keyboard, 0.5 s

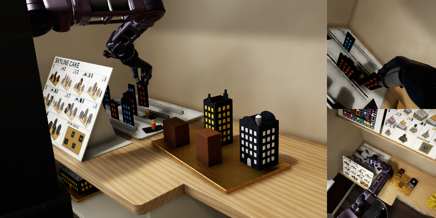R -107 335 1337, 2 100 3, 67 -3 74, 0, tips 12 34 105, 20 46 106, 5 46 106, -8 34 50, -18 34 45. Base. Camera 486, -2 31 95, 100 8 0

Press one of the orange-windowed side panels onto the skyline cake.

> d1 r53 s2 i3 q18 l2
